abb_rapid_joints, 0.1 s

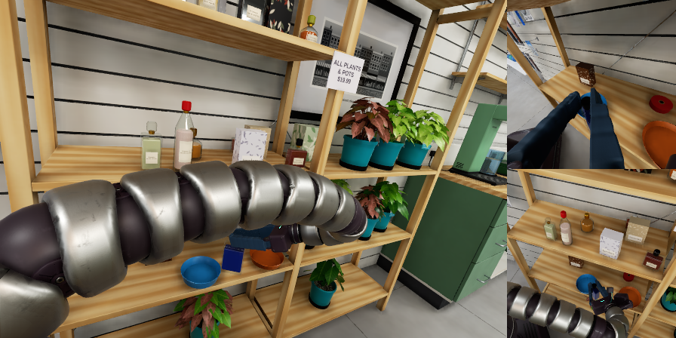R joints 27 28 7 8 49 36 50, 624 -80 762, 8 91 -41, 100 -8 1, 23. Torso joints 25. Camera -34 -264 1200, 93 23 -30, 28 -95 15
MoveAbsJ [26.7,27.5,7.5,7.9,49.3,36.1,50.5], vmax, fine, tool0;
g_MoveTo 22.5;
Set_torso [24.9];

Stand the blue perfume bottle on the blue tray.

MoveAbsJ [26.5,27.3,7.3,8.3,49.2,35.8,50.2], vmax, fine, tool0;
g_MoveTo 0.0;
